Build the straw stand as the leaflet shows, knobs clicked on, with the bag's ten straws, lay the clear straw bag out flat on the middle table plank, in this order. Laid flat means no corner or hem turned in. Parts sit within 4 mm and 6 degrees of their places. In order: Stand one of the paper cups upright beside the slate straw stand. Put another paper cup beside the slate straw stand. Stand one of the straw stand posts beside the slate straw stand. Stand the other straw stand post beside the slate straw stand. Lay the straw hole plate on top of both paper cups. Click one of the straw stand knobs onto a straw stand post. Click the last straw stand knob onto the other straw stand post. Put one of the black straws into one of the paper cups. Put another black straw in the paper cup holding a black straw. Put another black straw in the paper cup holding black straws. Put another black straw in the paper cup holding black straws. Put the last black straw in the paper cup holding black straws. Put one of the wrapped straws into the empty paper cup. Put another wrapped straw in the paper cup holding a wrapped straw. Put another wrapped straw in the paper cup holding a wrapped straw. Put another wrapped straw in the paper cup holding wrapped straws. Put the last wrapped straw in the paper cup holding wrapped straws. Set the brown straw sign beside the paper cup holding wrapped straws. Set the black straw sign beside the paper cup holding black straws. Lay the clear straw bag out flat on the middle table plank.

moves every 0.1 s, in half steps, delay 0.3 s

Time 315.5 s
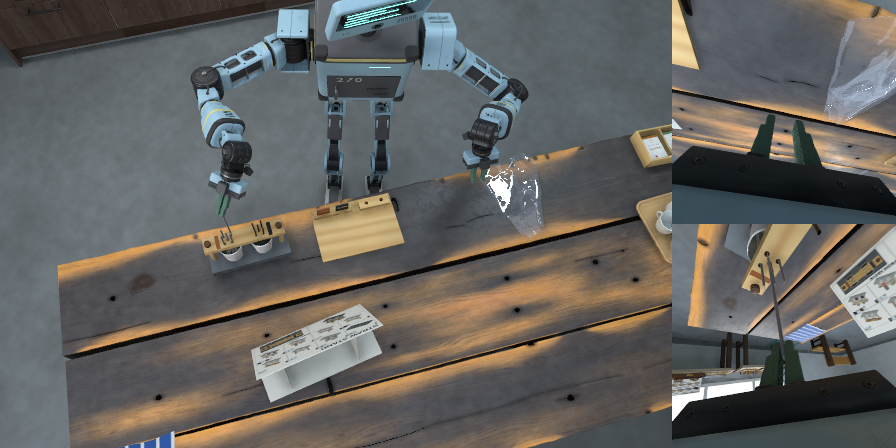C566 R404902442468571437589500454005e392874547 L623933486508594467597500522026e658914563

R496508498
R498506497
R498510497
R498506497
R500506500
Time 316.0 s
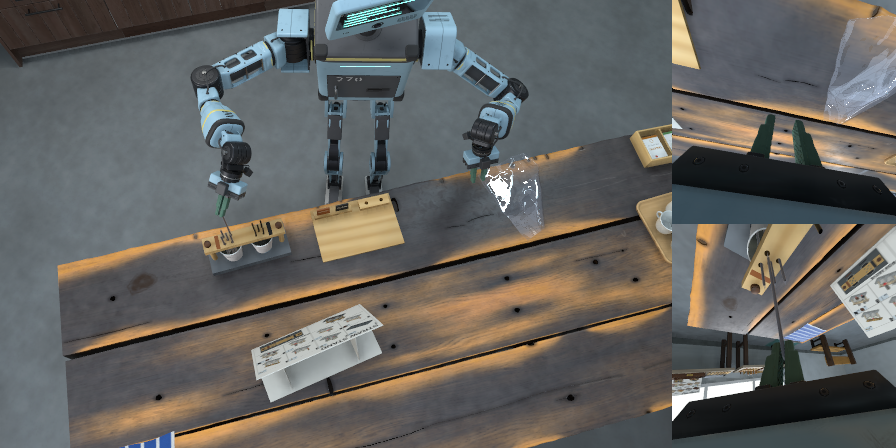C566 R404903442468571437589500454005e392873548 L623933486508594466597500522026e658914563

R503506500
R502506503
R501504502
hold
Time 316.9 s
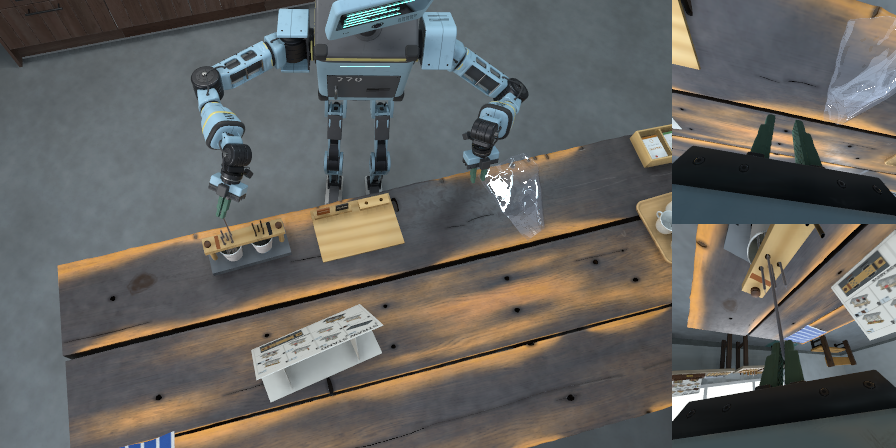C566 R404905442468571437589500454005e392874547 L623933486508594467597500522026e658914563

R500548500
R498556501
R500562503
R501564502
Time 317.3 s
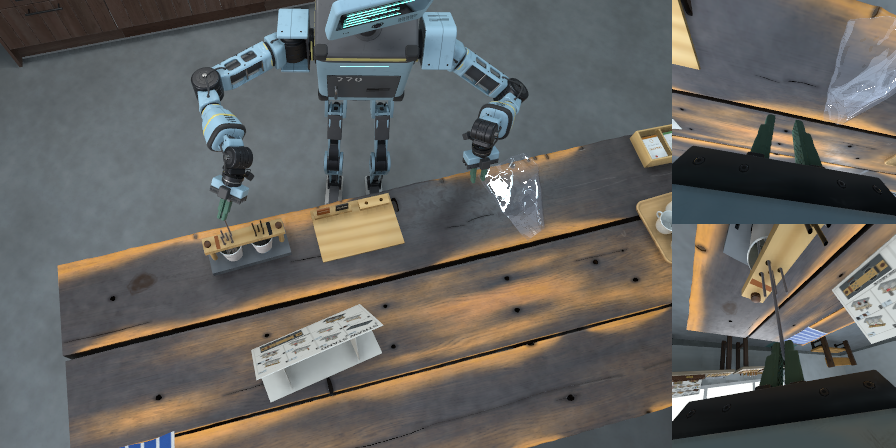C566 R404910442468571437589500454005e392876548 L623933486508594467597500522026e658914563

R500564500e502516496
R500562500
R500558500
R501548502
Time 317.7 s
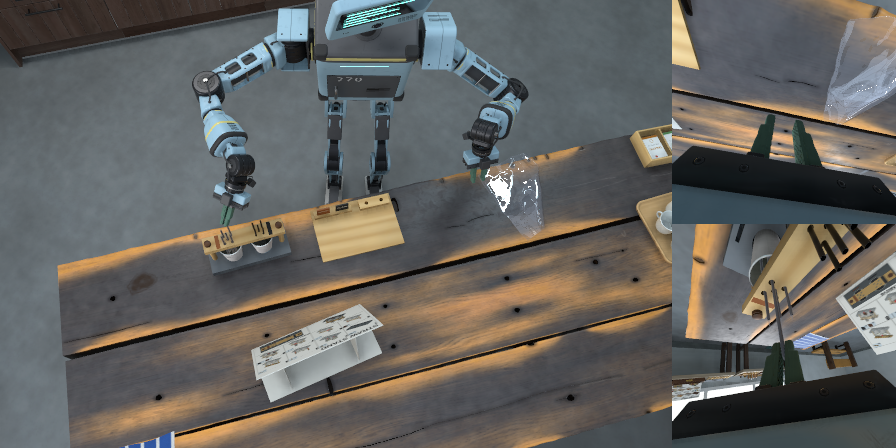C566 R404923442467571437589500454005e392881548 L623933486508594467597500522026e658914563

R501534502500500500514
R501516502500500500505
hold
R500500500
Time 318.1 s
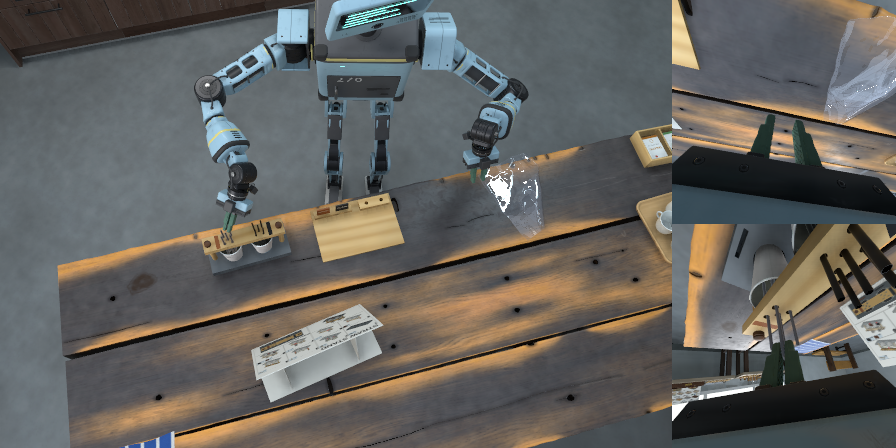C566 R404935442468571437589500454005e392884547 L623933486508594467597500522026e658914563

hold
hold
hold
hold
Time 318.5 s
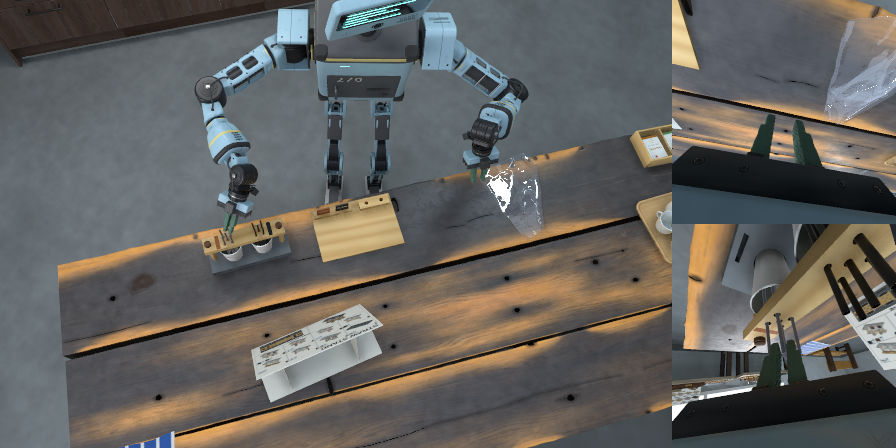C566 R404937442467571437589500454010e392885547 L623933486508594466597500522026e658914563

R501498502
R507486510502498499500
R515474524503492500500
R528462549504486499500
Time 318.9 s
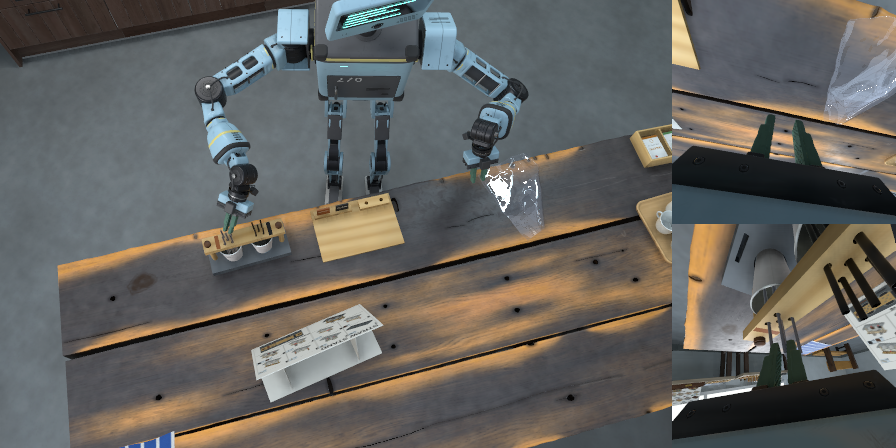C566 R404937442468571437589500454010e392885547 L623933486508594467597500522026e658914563

R541460571506482498500
R551474584506480498500e471480555
R557494590507478500500
R562506591509478499500
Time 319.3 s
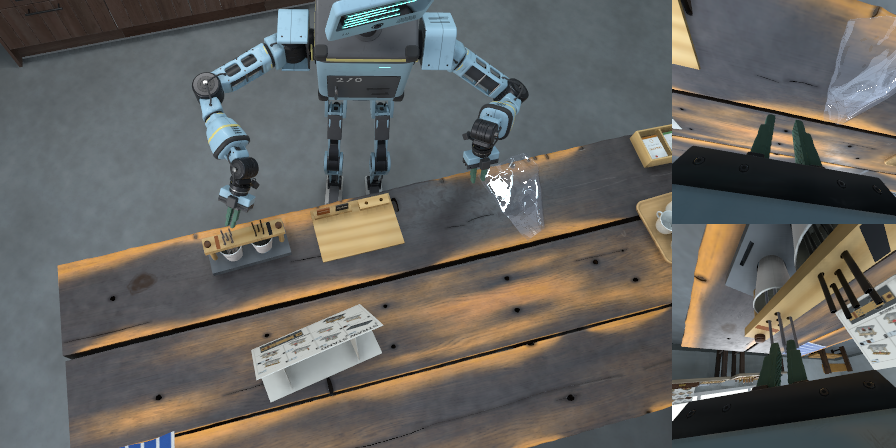C566 R407933447471572437591501459010e389883551 L623933486508594467597500522026e658914563

R568514584509478499540
R580518571509478499540
R590526556509478499540
R598532538508478497535
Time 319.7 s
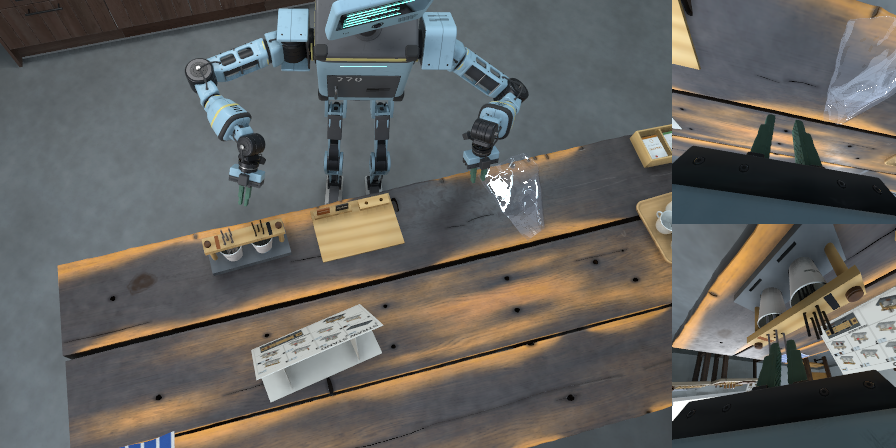C566 R417929464480574436596502472010e384881563 L623933486508594466597500522026e658914563

R601536524508480497500e521508450
R603536517507480500500e529508437
R604534514507478500500e534514434
R604536514507478500500e539522435
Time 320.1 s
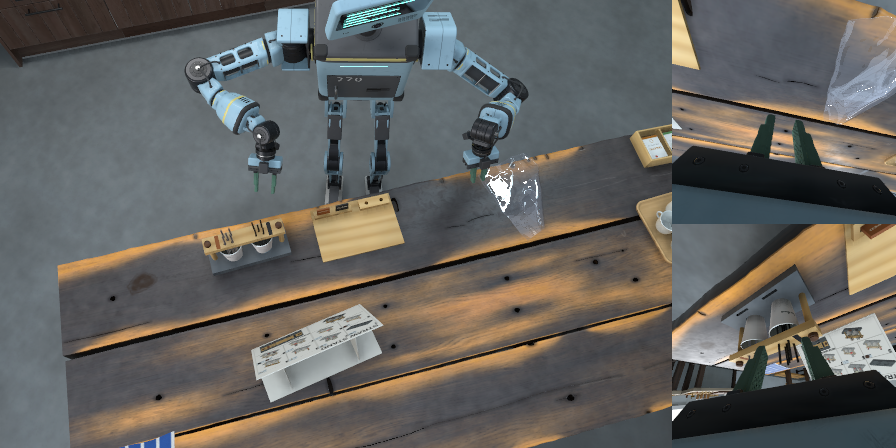C566 R438935479492579439599502490055e384883563 L623933486508594467597500522026e658914563

R602538515507480500500e544522434
R601534514506480498500e549520435
R594536514506482498500e551522441
R578526513506484498500
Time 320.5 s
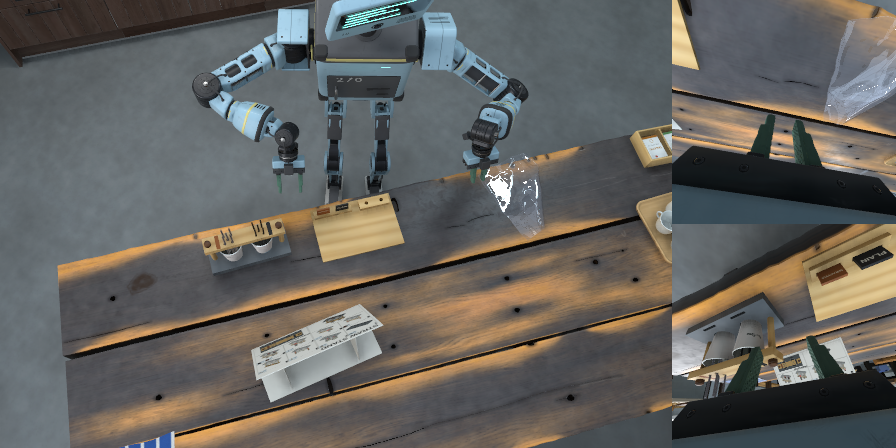C566 R457942482501581442600502504061e391886549 L623933486508594467597500522026e658914563

R559518510504488499500
R536514506502492499500
R520508503502496499500
R508504501
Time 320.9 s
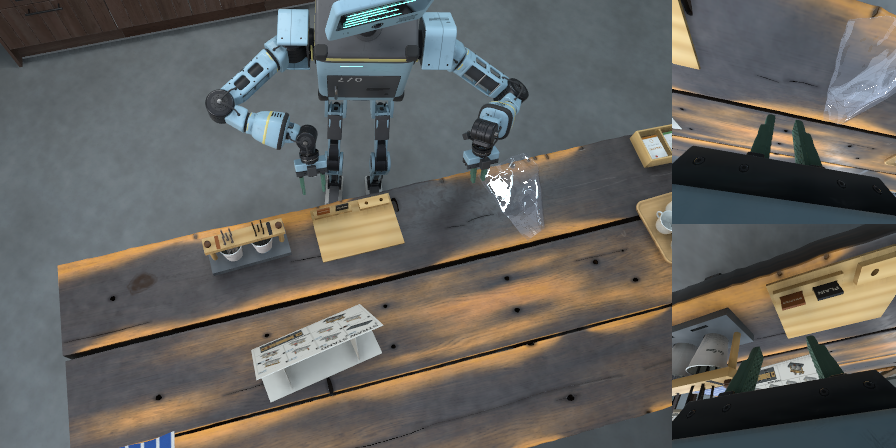C566 R480949485510584447598501519061e402890536 L623933486508594466597500523026e658914563

R504502499
hold
hold
hold
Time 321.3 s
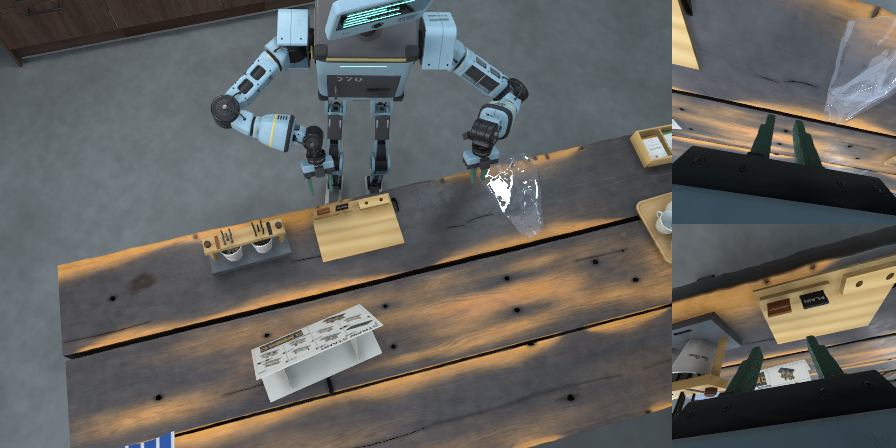C566 R486952486512585449597500523061e405892533 L623933486508594467597500522026e658914563

R500514500
R500532500
R501554502
R501566502e507530500
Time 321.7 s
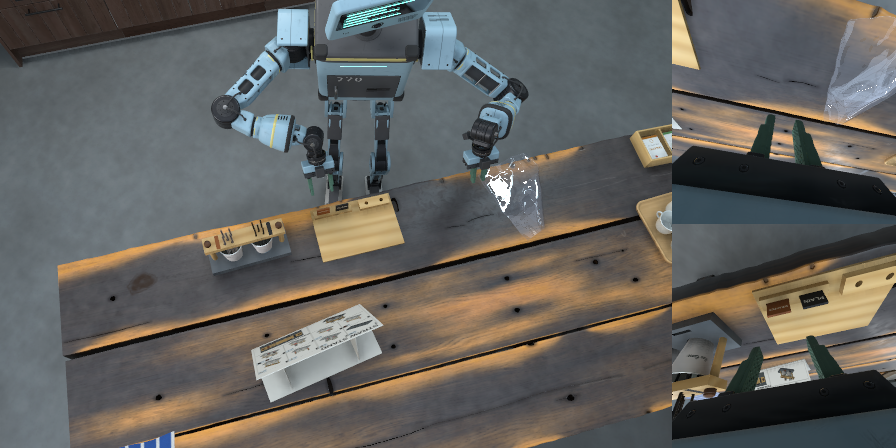C566 R486952486512585448597500523061e405892533 L623933486508594466597500522026e658914563

R498558501
R500542500
R500526500
R500516500
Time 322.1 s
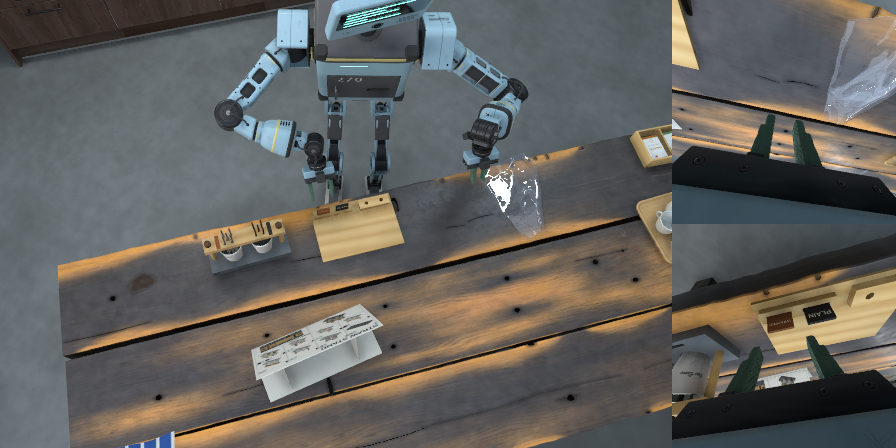C566 R486962486512585449597500523061e407897533 L623933486508594467597500522026e658914563

R498508501
hold
R500502500
hold
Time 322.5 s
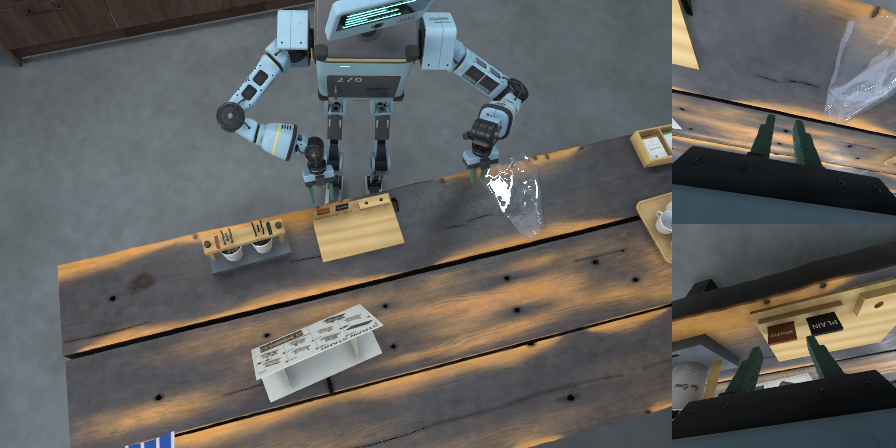C566 R486969486512585449597500523061e407901534 L623933486508594466597500522026e658914563

R500500500
hold
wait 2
R500508490
R500518480
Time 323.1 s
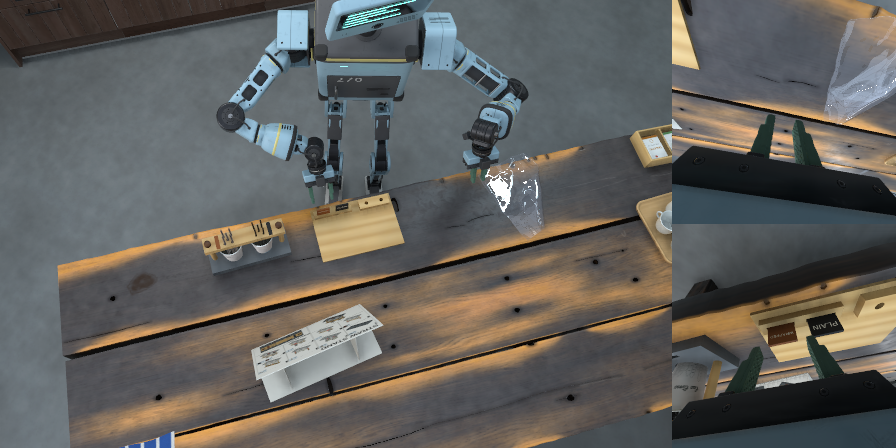C566 R486969486512585449597500523061e407901534 L623933486508594467597500522026e658914563

R501528474
R501530474
R504532478
R503532480e516510491
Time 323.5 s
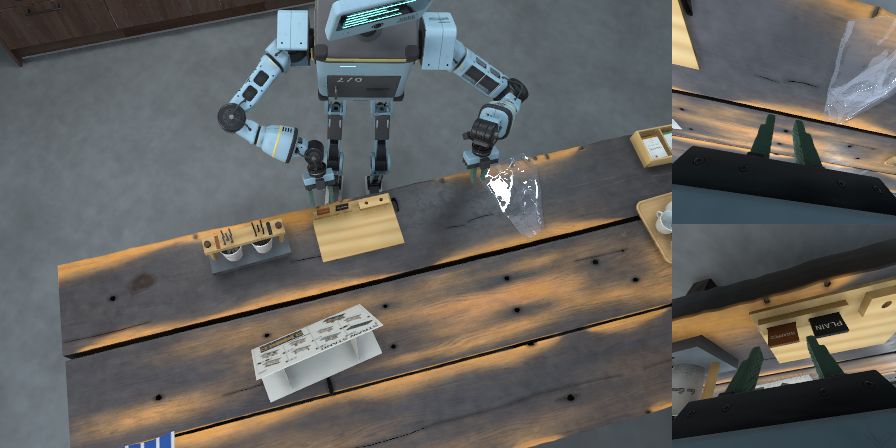C566 R486971484512585449597500523061e408902533 L623933486508594467597500522026e658914563

R504526485
R502518489
R503510493
hold
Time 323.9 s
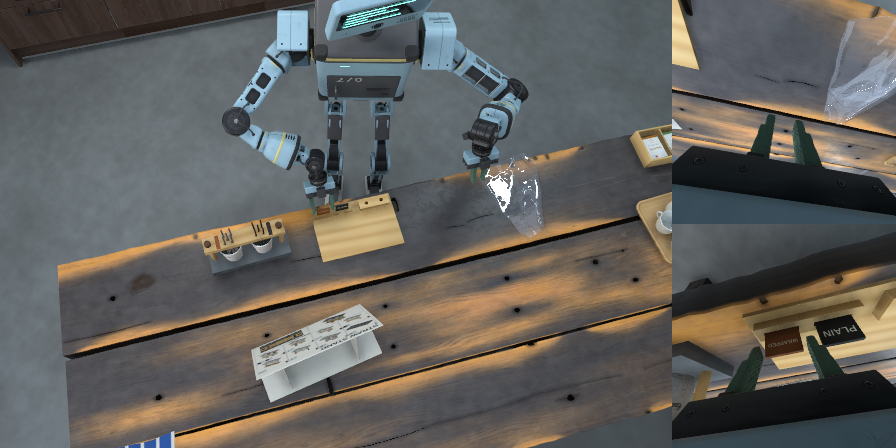C566 R486979478512585449597500523061e411905532 L623933486508594467597500522026e658914563

R500500500
R498500501500500500481
hold
R500500500
hold
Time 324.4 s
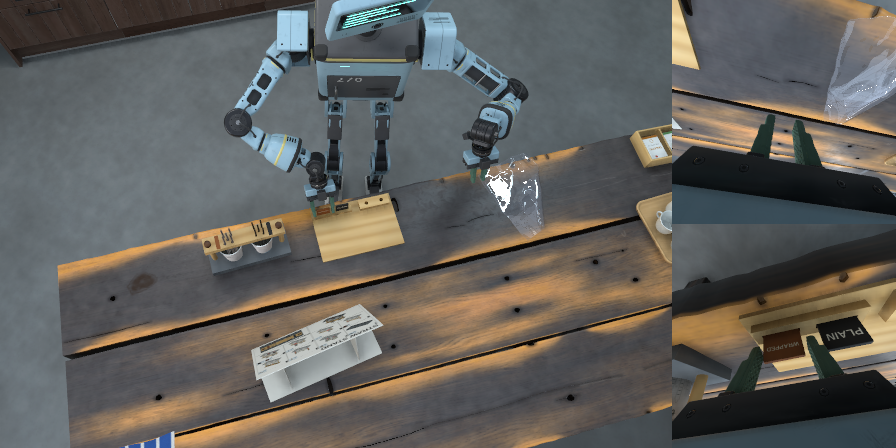C566 R487980477512585449597500523061e413906531 L623933486508594466597500522026e658914563

hold
hold
R500484500500500500490
R500466500
R496448498
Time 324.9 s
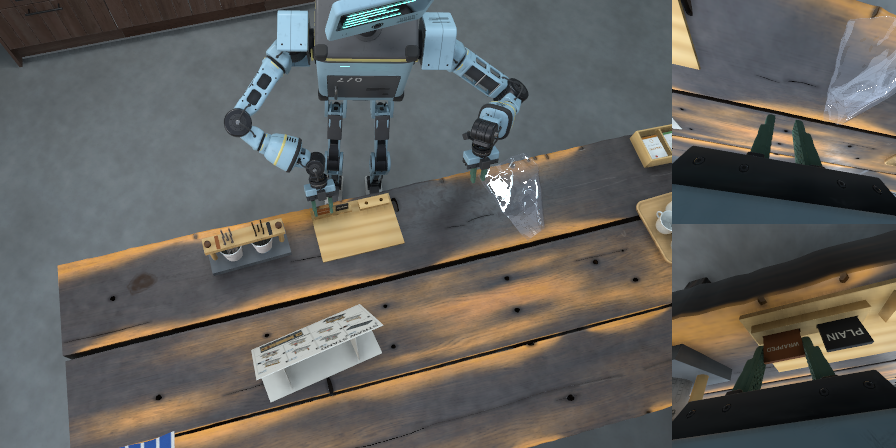C566 R487980477512585449597500523049e413906531 L623933486508594467597500522026e658914563

R488446497500498500500
R460464492e467466516
R431484486e453468531
R407496483e447472546
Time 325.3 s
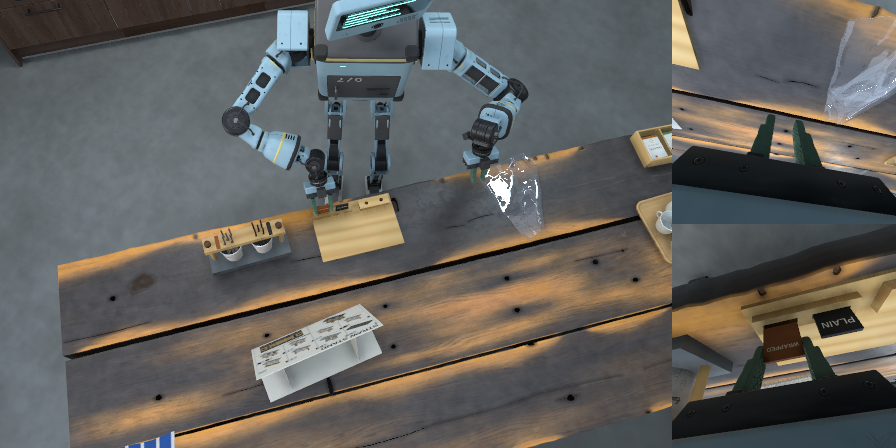C566 R487976477512585449597500523049e411903531 L623933486508594467597500522026e658914563

R397500483500498500500e446476551
R394498480e448472552
R394500480
R394496480500498500500 L500498500500498500500
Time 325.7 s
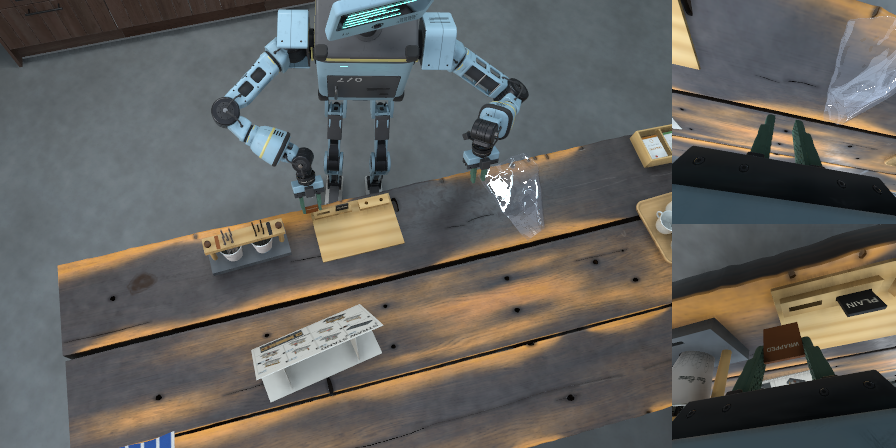C566 R473969475512585449597500524049e402896537 L623933486508594467597500522026e658914563

R394500482 L500500500
R394500480
R394500480500500500500
R394498480500498500500e484482526
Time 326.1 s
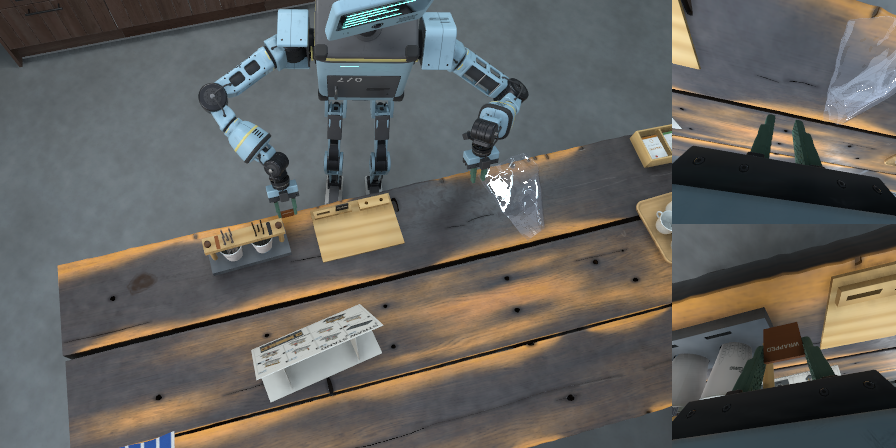C566 R450969470513585449597500525049e392891548 L623933486508594467597500523026e658914563

R394498480e488484518
R407500476e494492509
R419506477500498500500e500502500
R433504472
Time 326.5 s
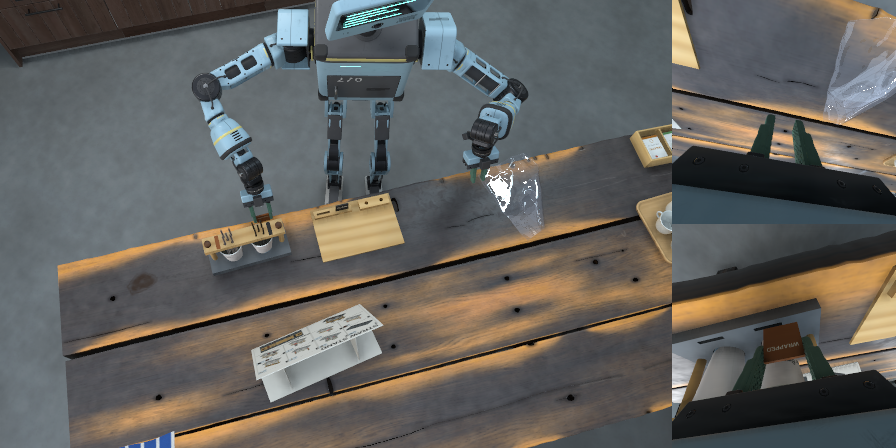C566 R430969466514585449597500526049e388888556 L623933486508594467597500523026e658914563

R442506470
R452508471
R457508471
R470506479
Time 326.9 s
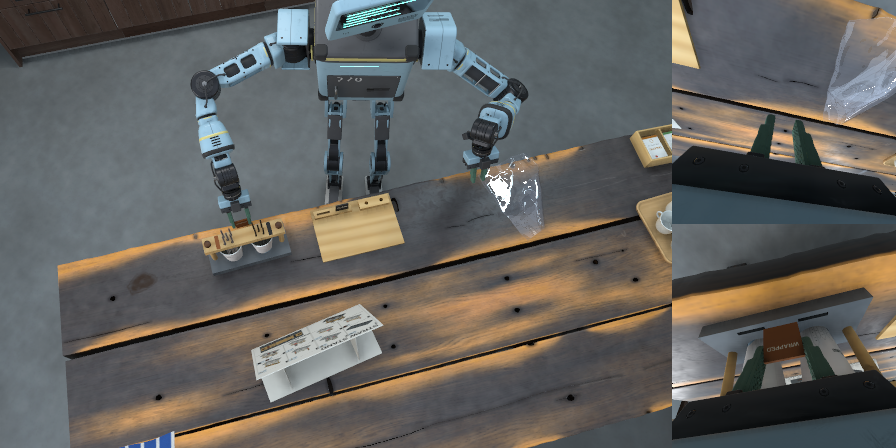C566 R409969460514585449596500527049e387887556 L623933486508594467597500523026e658914563

R481504487
R490502493
hold
hold
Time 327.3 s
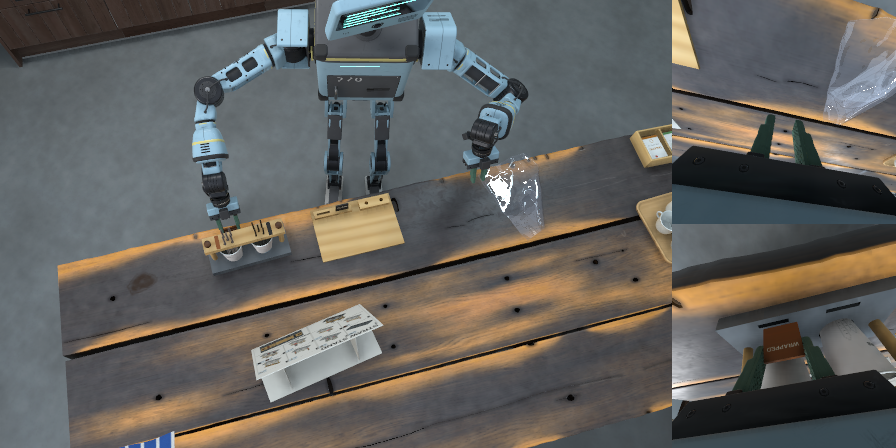C566 R401970455514585449596500527049e390890552 L623933486508594467597500523026e658914563

hold
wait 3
R497506500
R496512498
R496514498
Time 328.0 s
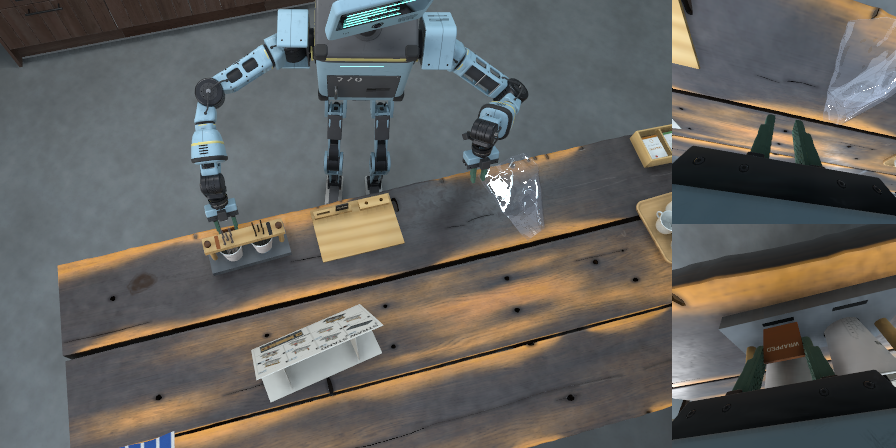C566 R399971454514585449596500527049e390891552 L623933486508594467597500523026e658914563

R498512497
R499510496
R501510492
R503508490
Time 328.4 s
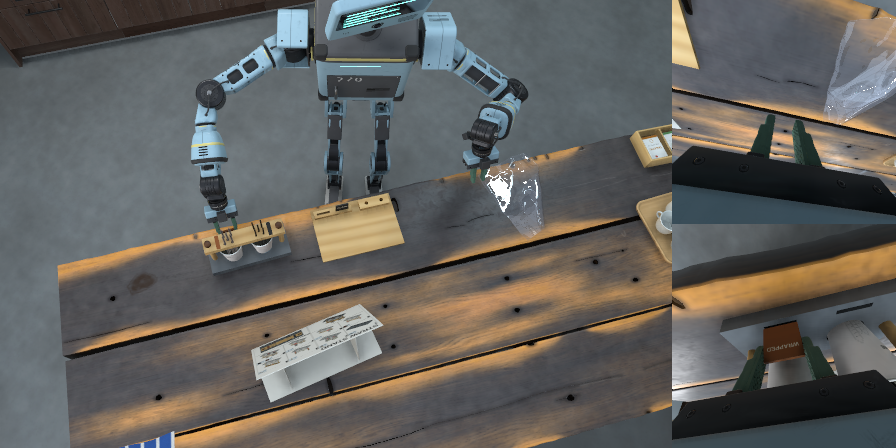C566 R398973454514585449596500527049e391892551 L623933486508594467597500523026e658914563

R501506492
R502506496
R500506500
R500506503
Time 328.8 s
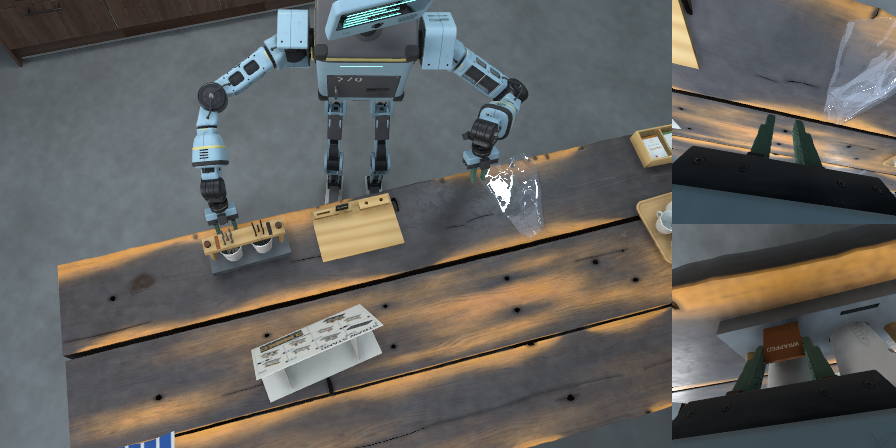C566 R398975452514585449596500527049e392894549 L623933486508594467597500523026e658914563

hold
R500508503
hold
hold
R500496503
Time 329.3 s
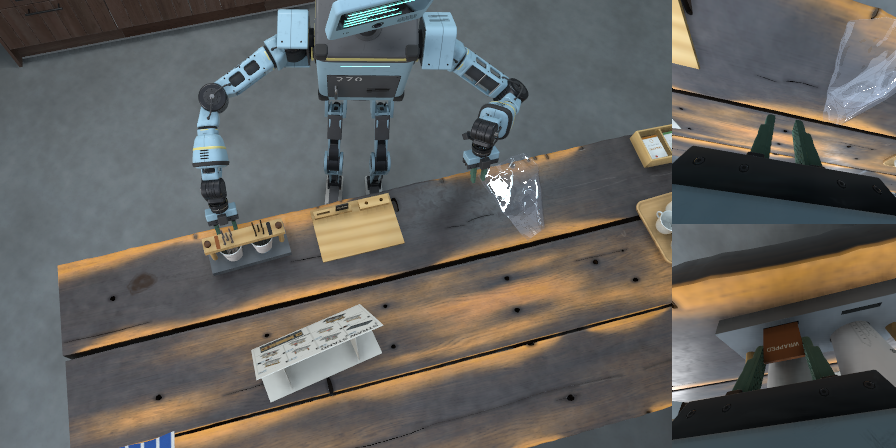C566 R398975452514585449596501527049e393894549 L623933487508594467597500523026e658914563

R500486503
R500476500
R502476499
hold
R500502500e500494497
R498506501
